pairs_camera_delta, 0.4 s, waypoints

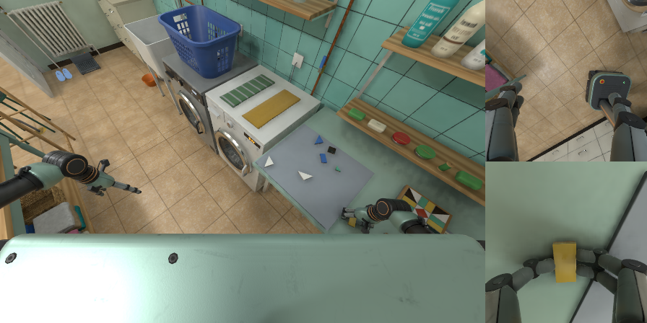R 513 278 765, -3 49 87, -88 -43 21, 25, tips 0 -23 128, 12 20 130, -12 20 130. L -511 124 671, 0 50 87, 100 0 0, 126, tips 0 75 145, 12 -74 147, -12 -74 147. Base. Camera 801, 0 -50 -87

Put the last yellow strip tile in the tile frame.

R: position x=+0 y=-4 z=-6 rotation rx=+0.0 ry=-0.1 rz=+0.0 grip=-15 thumb thumb_x=+0 thumb_y=+3 thumb_z=+0 index index_x=+0 index_y=-2 index_z=-1 middle middle_x=+0 middle_y=-2 middle_z=-1 | L: position x=+0 y=+0 z=+0 | base forward=+0 left=+0 turn_left=+0.0
